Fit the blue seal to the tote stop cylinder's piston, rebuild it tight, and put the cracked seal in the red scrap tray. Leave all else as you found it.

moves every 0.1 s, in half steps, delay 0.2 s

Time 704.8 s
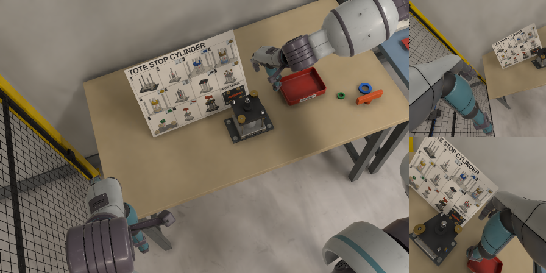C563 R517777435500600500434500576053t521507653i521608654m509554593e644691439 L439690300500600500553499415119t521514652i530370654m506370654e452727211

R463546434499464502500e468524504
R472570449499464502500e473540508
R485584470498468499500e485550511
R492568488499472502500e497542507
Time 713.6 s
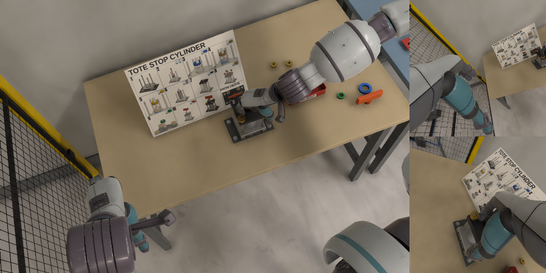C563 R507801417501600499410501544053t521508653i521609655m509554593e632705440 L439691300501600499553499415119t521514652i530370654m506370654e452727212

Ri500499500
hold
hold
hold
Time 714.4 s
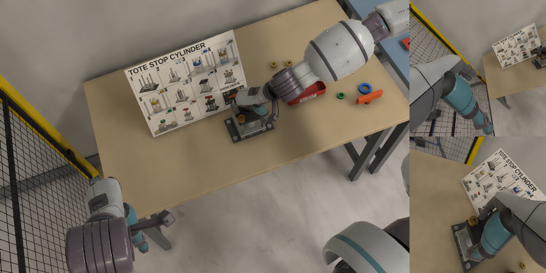C563 R505800418501600500410501544053t521507653i521609655m509554593e631704440 L439690300501600500553499415119t521514652i530370654m506370654e452727212

R481500498t500504500i500497500
R464498498t500508500i500494500
R461498494t500510500i500491500
R473500491t500511500i500490500
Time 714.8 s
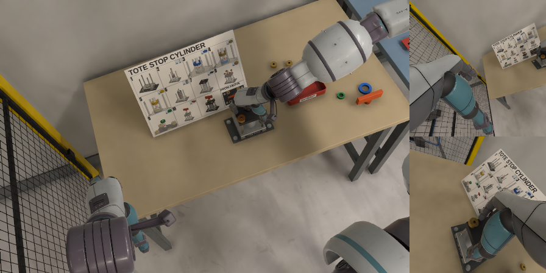C563 R501800417501600499410501544048t521511653i521605655m509554593e628705439 L439690300500600499553499415119t521514652i530370654m506370654e452727212

R487500495t500511500i501489500
R496500498t500510500i501489500
Rt500509500i501489500
Rt500509500i501490500
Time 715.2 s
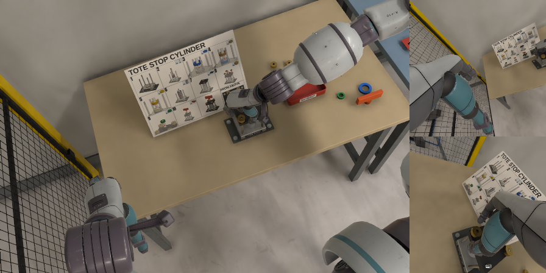C563 R497800416501600500410501544028t521524653i522592655m509554593e624705439 L439690300501600500553499415119t521514652i530370654m506370654e452727212

Rt500509500i501490500
Rt500510500i501489500
Rt500510500i501495500
Rt500499500i500499500
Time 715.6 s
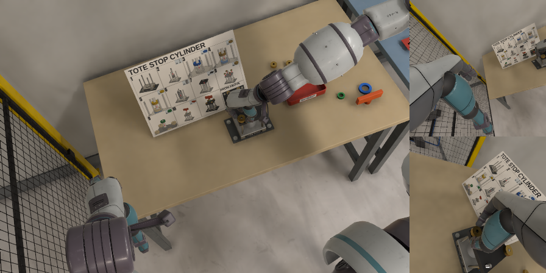C563 R497800416501600500410501544011t521535653i523579655m509554593e624705439 L439690300501600500553499415119t521514652i530370654m506370654e452727212

Rt501503498i501495498m500500499
R500500500500498500500t501507497i501489497m500499496
R500494500499488502500t501511497i502488497e509488499
R500488500499476502500m500500496
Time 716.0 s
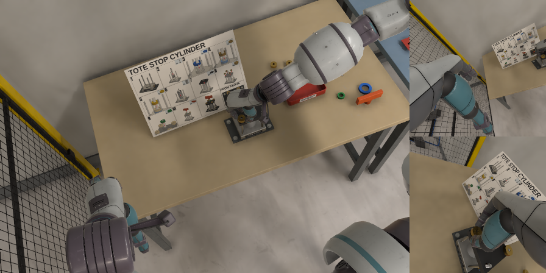C563 R497800416500600499410501543009t521536653i523578655m509553591e625705439 L439691300501600500553499415119t521514652i530370654m506370654e452727212

R500484500500470500500t501511498i502488497m500500496
R502488501500470500500m500500496
R501476503500480500500m500500496
R502472501500492500500t501511497m500500496
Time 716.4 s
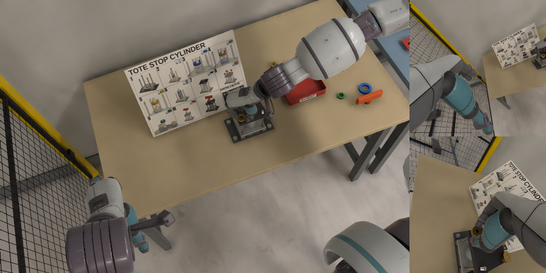C563 R497797416500600500403500525009t521536653i524577655m509553586e627702439 L439691300501600500553499415119t521514652i530370654m506370654e452727212

R501480498
R501494498m500500496e501488498
Re496494498
hold
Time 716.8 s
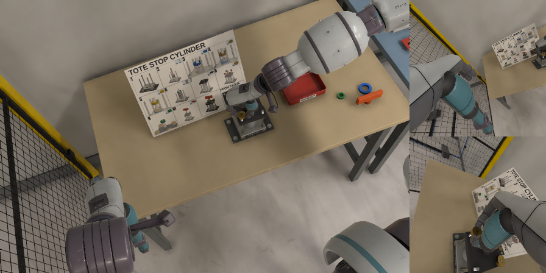C563 R498793416500600500402500521009t521536653i524577655m509554581e628699438 L439690300500600500553499415119t521514652i530370654m506370654e452727212

Rm500502499
hold
R500500500
R484504491500502500500
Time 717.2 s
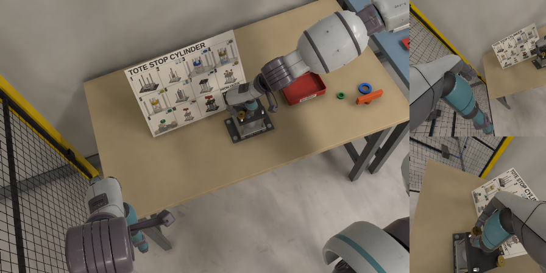C563 R498793416500600500402500521010t521536653i524577655m509555579e628698438 L439690300500600500553499415119t521514652i530370654m506370654e452727212

R458512476500508500500
R439534465500512500500e429528489
R433556463500514500500e421538486
R440576468500514500500e424554485
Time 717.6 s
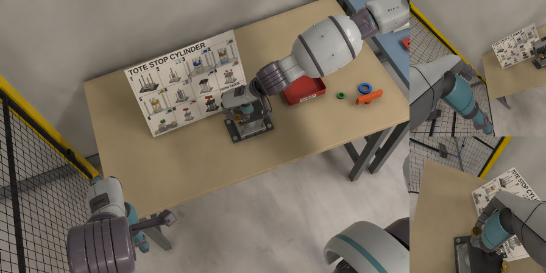C563 R489798411500600499404501528010t521536653i524577655m509556579e619701437 L439690300500600499553499415119t521514652i530370654m506370654e452727212

R447584471500514500500e428568485
R460588476502514501500e439574485
R468580482501512503500e454566485
R477566488501510503500e469554487
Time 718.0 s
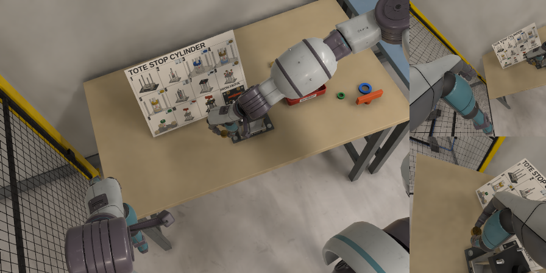C563 R479814406501600499407502536010t521536653i524577655m509556579e604715433 L439691300501600499553499415119t521514652i530370654m506370654e452727212

R486558492502508501500e478548491
R493546495502508501500e487538495
R496534498e493526497
R500526500e497520497
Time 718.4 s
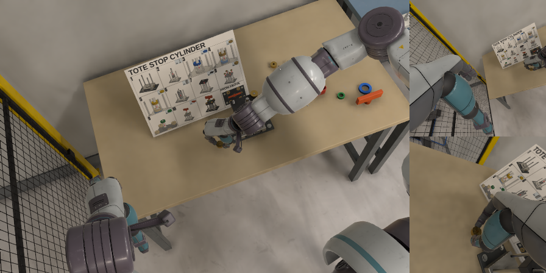C563 R476827404501600499409501542010t521536653i524577655m509556579e598725431 L439691300501600499553499415119t521514652i530370654m506370654e452727212

R503522499500502500500e499518497
R500518500e497514497
R498522499e496516498
R498516499e498510499
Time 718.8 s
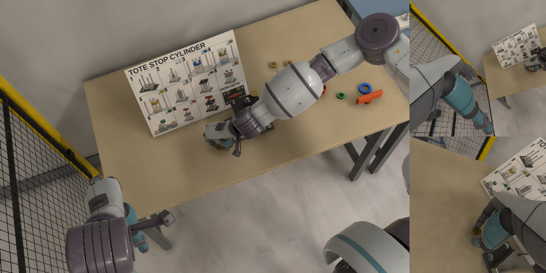C563 R476832404501600499410501544010t521536653i524577655m509556579e597728430 L439690300501600500553499415119t521514652i530370654m506370654e452727212

Re500506500
hold
hold
hold
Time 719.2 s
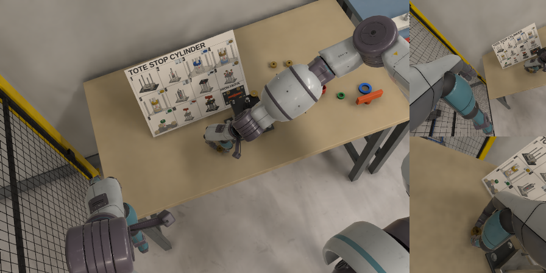C563 R475834403500600500410500544010t521536653i524577655m509556579e597730430 L439690300500600500553499415119t521514652i530370654m506370654e452727212

Rt501505499i501494499
R502500501t500499500i500499500
Ri500501500
R499500502
Rt500500499i500501500
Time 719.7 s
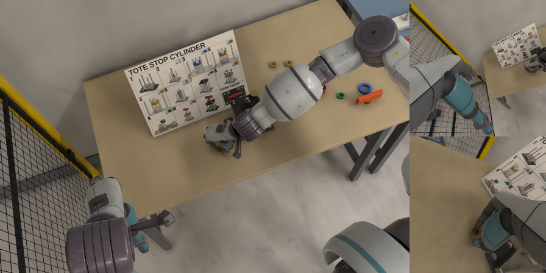C563 R475833403500600500410501544012t521534653i524578655m509556579e597730430 L439690300501600500553499415119t521514652i530370654m506370654e452727212

R500496500t500499500i500502500
R500478500t500495500i499506500m500500501
R499456502t500492500i498510499m500499506e505468504
R501434503t500490500i498511499m500500507e508452506
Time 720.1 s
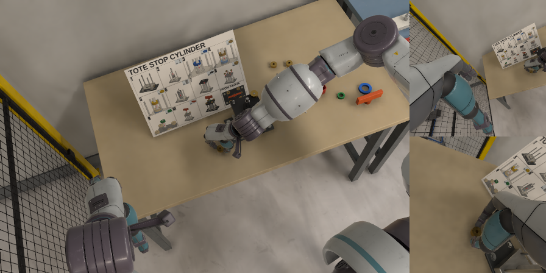C563 R475830404500600500410501544017t521531653i523582655m509555580e597729431 L439690300501600500553499415119t521514652i530370654m506370654e452727212

R505418504t500489500i499511499m499500507e514442508
R513406510t500489500i499510500m499500507e524436510
R521402518t500489500i499511500m500499506e535428510
R528400527t500489500i500511500e543430512
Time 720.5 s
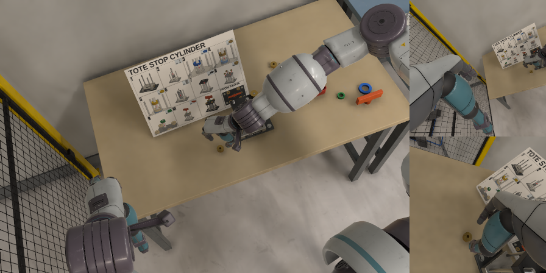C563 R477813405500600500410500544037t521518653i521597654m508555590e601717432 L439690300501600500553499415119t521514652i530370654m506370654e452727212

R537406531t500490500i500510500e554432512
R546414539t500495500m500500501e564442514
R551414548500502500500e569442512
R561434552e579458514
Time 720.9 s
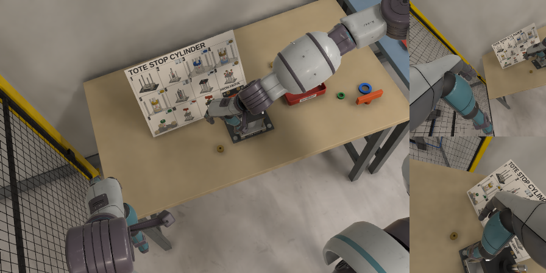C563 R485792413500600500410500544053t521507653i521608654m509554593e612703435 L439691300501600500553499415119t521514652i530370654m506370654e452727212

R564438560e582460511
R571454563e587472511
R576468567e589484510
R577484570e589496510
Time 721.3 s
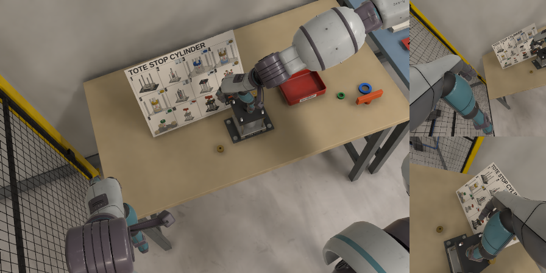C563 R498782424500600500410500544053t521507653i521608654m509554593e630695438 L439690300501600500553499415119t521514652i530370654m506370654e452727212

R577504570e584506507
R574536562e573520507
R562556553e560532506
R541572532e530536506
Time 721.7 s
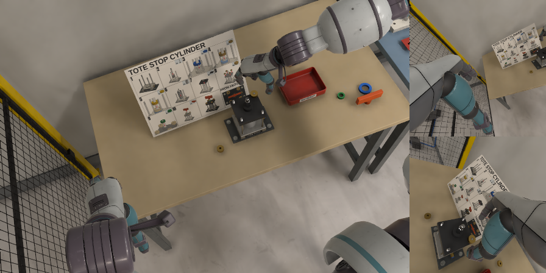C563 R516784440500600500410500544053t521507653i521608654m509554593e648696440 L439691300501600500553499415119t521514652i530370654m506370654e452728212

R519570517
R507548505
hold
hold
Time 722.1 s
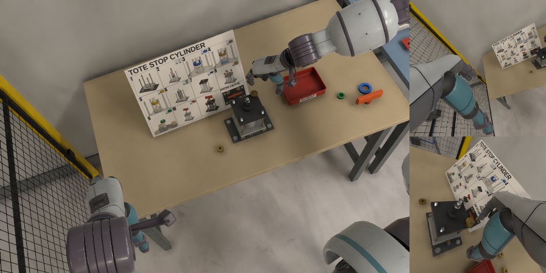C563 R520796443500600500410500544053t521507653i521608654m509554593e652704441 L439690300501600500553499415119t521514652i530370654m506370654e452727212

R501500498
hold
hold
hold
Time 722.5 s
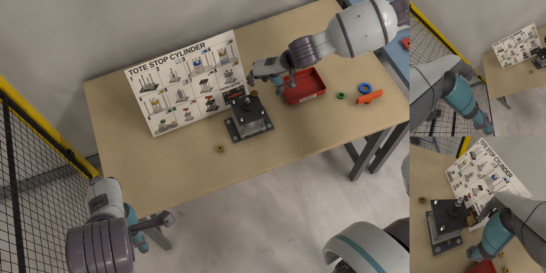C563 R520796443500600500410500544053t521507653i521608654m509554593e652704441 L439690300500600500553499415119t521514652i530370654m506370654e452727212

R499502502
hold
hold
hold
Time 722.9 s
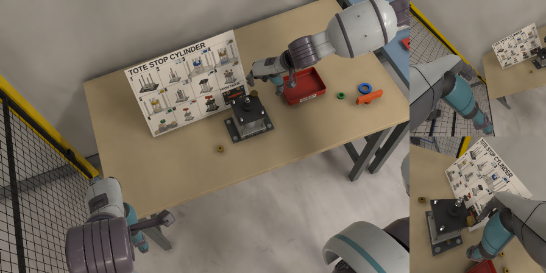C563 R520796443500600500410500544053t521507653i521608654m509554593e652704441 L439690300501600500553499415119t521514652i530370654m506370654e452727212

R501514498
R501528494
R494524478
R487508464e487500501
R490500457
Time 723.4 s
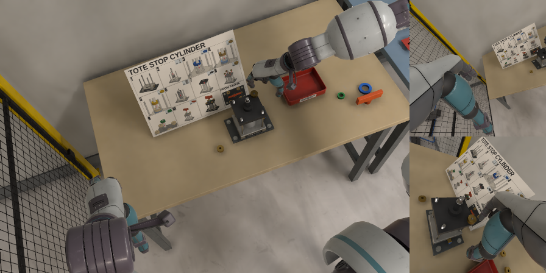C563 R520800442501600500410501544053t521507653i521608654m509554593e651707442 L439690300501600500553499415119t521514652i530370654m506370654e452727212

R496500453
R511500453i502493501
R531500463i502489501
R541500491i501488501e538494499
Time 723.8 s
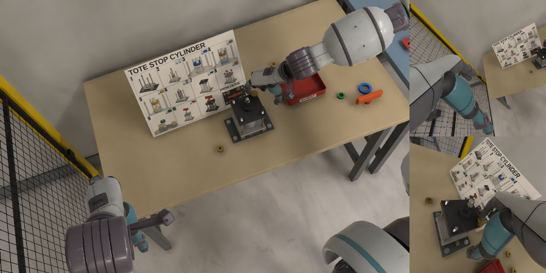C563 R518800432500600500410500544057t521507653i521616654m509554593e649707442 L438691300501600499553499415119t521514652i530370654m506370654e452727212

R538500518i500491501
R524498536i499500500
R506500542i499503500
R485500541i499504500
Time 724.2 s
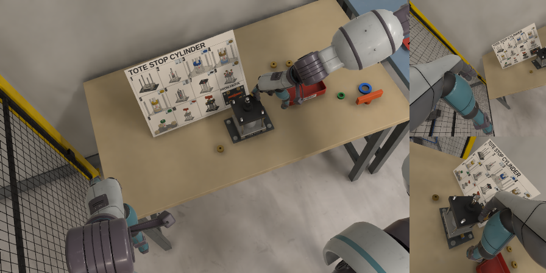C563 R526800434500600500410500544051t521507653i522604655m509554593e657706441 L439690300500600500553499415119t521514652i530370654m506370654e452727212

R470500531i500505500
R462500508i500508499e462494501
R464500483i501508499
R474500463i501506500
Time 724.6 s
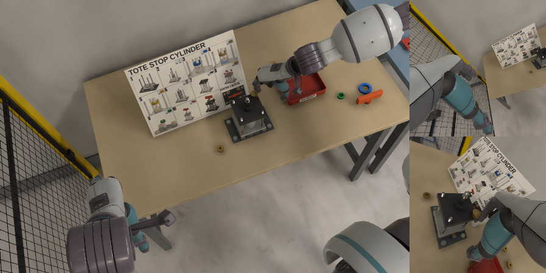C563 R523800441500600500411500545051t521508653i521604655m509554593e653706441 L439690300500600500553499415119t521514652i530370654m506370654e452727212

R490498452
R511498453i503495501
R529500462i502492501
R540502489i501489501e531500498
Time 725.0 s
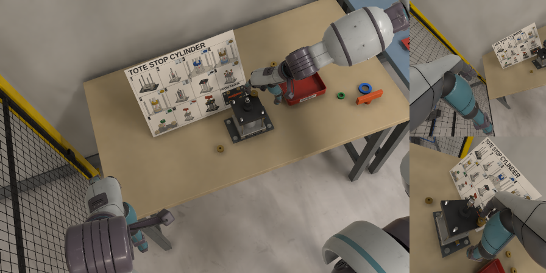C563 R519800433500600500410500545057t521508653i522617654m509554593e650706442 L438691300501600499553499415119t521514652i530370654m506370654e452727212

R538502518i500490501e534494497
R523502538i498496500e525494498
R507502544e513498499
R487500540i498503499e496496500
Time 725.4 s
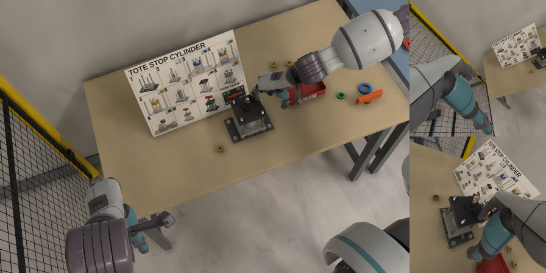C563 R525800433500600500410500544051t521507653i523605655m509554593e656706441 L439690300500600500553500415119t521514652i530370654m506370654e452727212

R471500531i498506499e478496501
R462500508i499507500e464500502
R464502483i500507500e464502502
R473498462i501504500e471500501
